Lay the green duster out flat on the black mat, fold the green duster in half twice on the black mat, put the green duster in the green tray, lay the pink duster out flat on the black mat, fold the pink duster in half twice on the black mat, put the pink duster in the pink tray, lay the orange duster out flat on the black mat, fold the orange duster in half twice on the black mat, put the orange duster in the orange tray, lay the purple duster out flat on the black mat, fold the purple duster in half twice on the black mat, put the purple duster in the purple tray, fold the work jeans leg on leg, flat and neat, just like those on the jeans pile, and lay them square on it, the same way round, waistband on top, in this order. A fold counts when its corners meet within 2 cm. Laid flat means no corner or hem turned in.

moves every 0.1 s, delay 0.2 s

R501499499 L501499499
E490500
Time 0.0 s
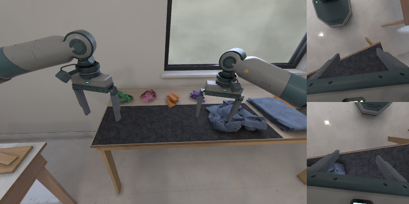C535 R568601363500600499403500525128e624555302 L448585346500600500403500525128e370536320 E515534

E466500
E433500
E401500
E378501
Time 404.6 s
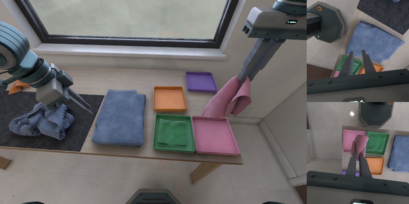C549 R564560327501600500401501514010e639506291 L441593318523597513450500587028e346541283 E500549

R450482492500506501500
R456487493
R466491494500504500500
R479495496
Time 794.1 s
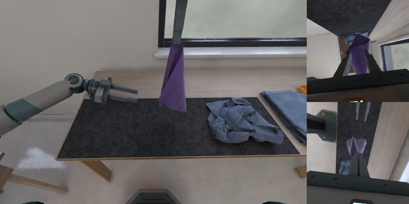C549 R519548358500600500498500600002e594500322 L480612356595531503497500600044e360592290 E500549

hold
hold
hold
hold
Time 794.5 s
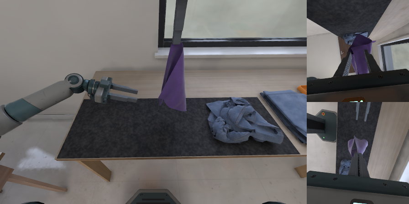C549 R519548358500600500498500600002e594500322 L480612356595531503497500600044e360592290 E500549

hold
hold
hold
hold
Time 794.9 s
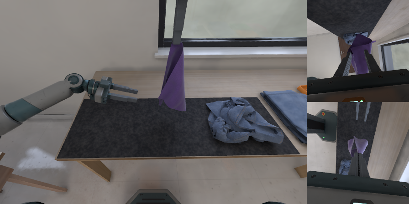C549 R519548358500600500498500600002e594500322 L480612356595531503497500600044e360592290 E500549

hold
hold
hold
hold
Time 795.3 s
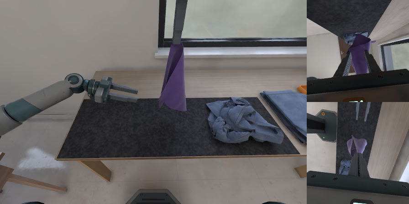C549 R519548358500600500498500600002e594500322 L480612356595531503497500600044e360592290 E500549

hold
hold
hold
hold
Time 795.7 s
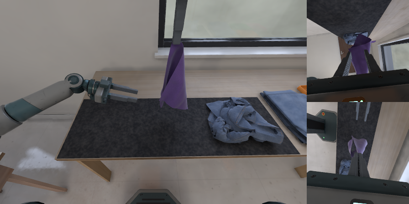C549 R519548358500600500498500600002e594500322 L480612356595531503497500600044e360592290 E500549

hold
hold
hold
hold
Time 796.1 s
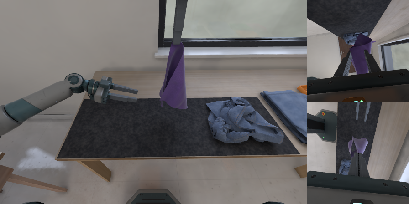C549 R519548358500600500498500600002e594500322 L480612356595531503497500600044e360592290 E500549

hold
hold
hold
hold
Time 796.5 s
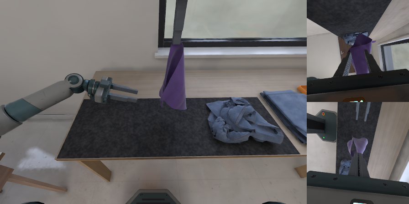C549 R519548358500600500498500600002e594500322 L480612356595531503497500600044e360592290 E500549

hold
hold
hold
hold
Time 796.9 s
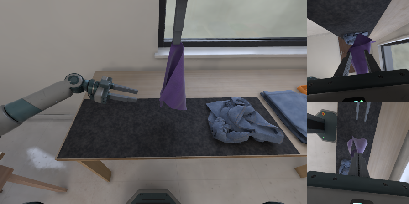C549 R519548358500600500498500600002e594500322 L480612356595531503497500600044e360592290 E500549

hold
hold
hold
hold
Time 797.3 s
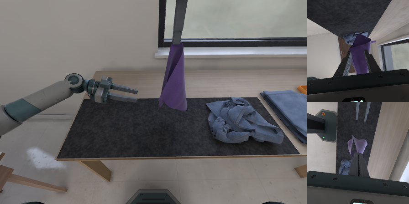C549 R519548358500600500498500600002e594500322 L480612356595531503497500600044e360592290 E500549

hold
hold
hold
hold
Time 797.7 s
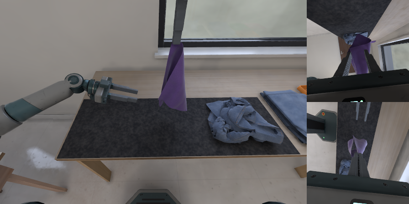C549 R519548358500600500498500600002e594500322 L480612356595531503497500600044e360592290 E500549

hold
hold
hold
hold
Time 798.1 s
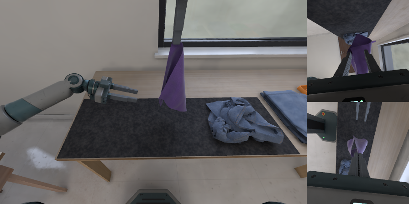C549 R519548358500600500498500600002e594500322 L480612356595531503497500600044e360592290 E500549

R501499498500503501500 L502499499500500500495
R501500497500507501500 L503500499
R501500496500512500500 L504500499
R501500496500515500500 L504500499500500499500
R501499496500517500500 L505500499
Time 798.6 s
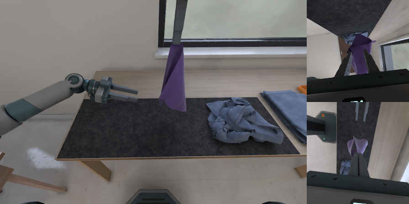C549 R519549358499600500504500600002e594499321 L480612356595530503497500600039e360592290 E500549

R501498496500519500500 L505500499
R501498495500519500500 L505500499
R501499495500519500500 L505500499501500499500
R502500495500519500500 L505501499
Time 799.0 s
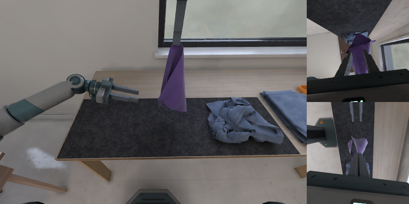C549 R519548357500600500523500597002e594498320 L481612356595530502497500600039e361593290 E500549

R502500496500519500500e501493496 L505501499
R502499495500519500500 L504501498500500499500
R502499495500519500500 L504501498
R501499494500519500500 L504502498500500499500
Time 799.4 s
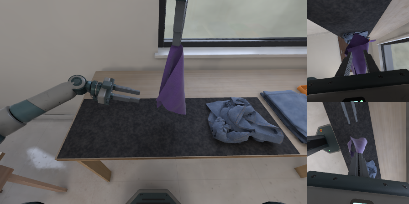C549 R519549356500600500543500590002e595496319 L483613356596529503497499600039e361594291 E500549

R501499495500519500500 L505502498
R501499495500520500500 L505502498500500499500
R501499495500520501500 L505501499
R500499495501519501500 L505501499500500499500
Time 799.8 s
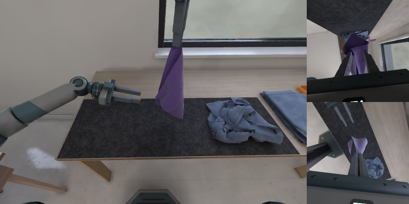C549 R519549354500600500561500580002e595494318 L484614355596528503497500600039e362595291 E500549

R500499496501519500500 L505501499
R501499496500519500500 L505501498500500499500
R501500496500519500500 L504501499
R501499497500516500500 L503500499
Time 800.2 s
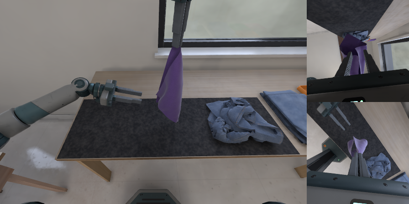C549 R519549353500600500576500565002e595492316 L485615355596527502497500600039e363597291 E500549

R501499497500512500500 L503500499
hold
hold
hold
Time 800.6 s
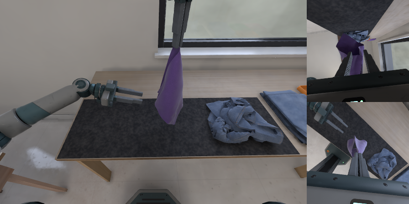C549 R520549353500600500585500553002e595491315 L486615355597526502497500600039e363597291 E500549

hold
hold
hold
hold
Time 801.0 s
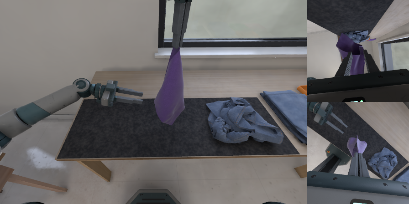C549 R520549353500600500585500552002e595491315 L486615355597526502497500600039e363597291 E500549

hold
hold
hold
hold
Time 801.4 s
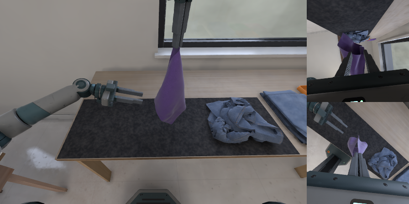C549 R520549353500600500585500553002e595491315 L486615355597526502497500600039e363597291 E500549

hold
hold
hold
hold
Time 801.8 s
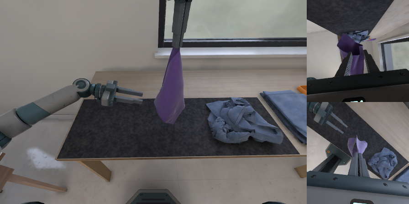C549 R520549353500600500585500553002e595491315 L486615355597526503497500600039e363597291 E500549

hold
hold
hold
hold
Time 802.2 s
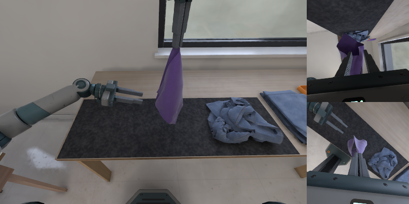C549 R520549353500600500585500553002e595491315 L486615355597526503497500600039e363597291 E500549

hold
hold
hold
hold
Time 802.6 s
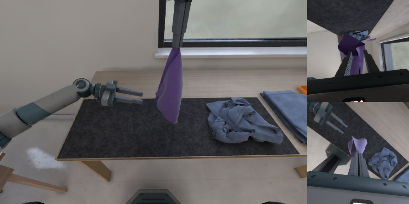C549 R520549353500600500585500553002e595491315 L486615355597526503497500600039e363597291 E500549

hold
hold
hold
hold
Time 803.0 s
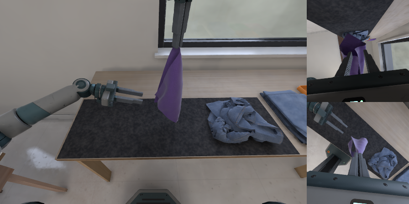C549 R520549353500600500585500553002e595491315 L486615355597526503497500600039e363597291 E500549

hold
hold
hold
hold
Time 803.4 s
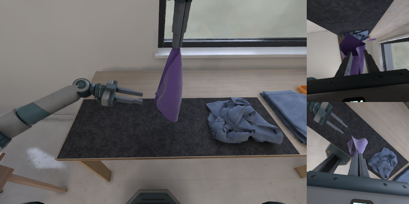C549 R520549353500600500585500553002e595491315 L486615355597526503497500600039e363597291 E500549

hold
hold
hold
hold
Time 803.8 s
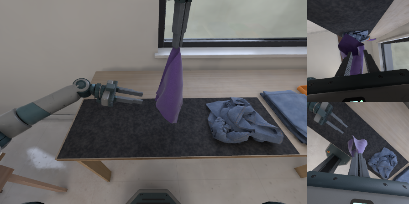C549 R520549353500600500585500553002e595491315 L486615355597526503497500600039e363597291 E500549

hold
hold
hold
hold
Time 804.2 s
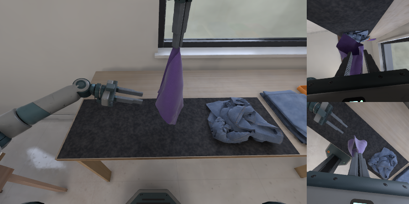C549 R520549353500600500585500553002e595491315 L486615355597526503497500600039e363597291 E500549

hold
hold
hold
hold
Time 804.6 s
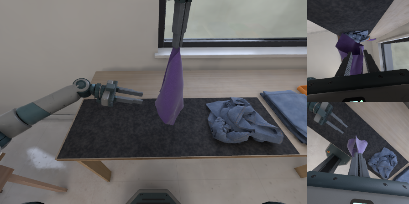C549 R520549353500600500585500553002e595491315 L486615355597526503497500600039e363597291 E500549

hold
hold
hold
hold
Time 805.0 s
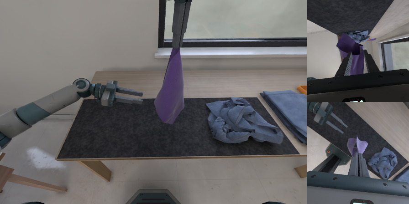C549 R520549353500600500585500553002e595491315 L486615355597526503497500600039e363597291 E500549

hold
hold
hold
hold
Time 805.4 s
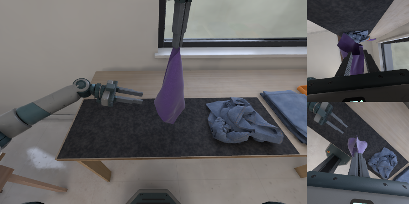C549 R520549353500600500585500553002e595491315 L486615355597526503497500600039e363597291 E500549

hold
hold
hold
hold
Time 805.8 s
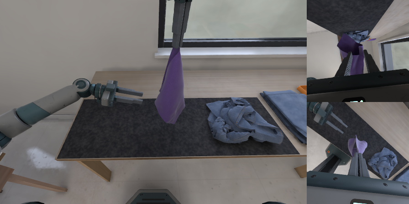C549 R520549353500600500585500553002e595491315 L486615355597526503497500600039e363597291 E500549

hold
hold
hold
hold
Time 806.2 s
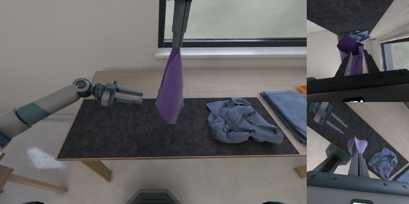C549 R520549353500600500585500553002e595491315 L486615355597526503497500600039e363597291 E500549

hold
hold
hold
hold
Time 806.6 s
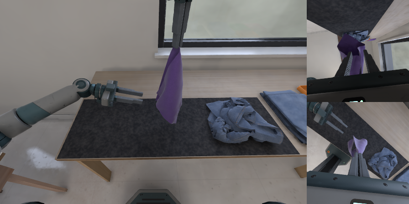C549 R520549353500600500585500553002e595491315 L486615355597526503497500600039e363597291 E500549

hold
hold
hold
hold
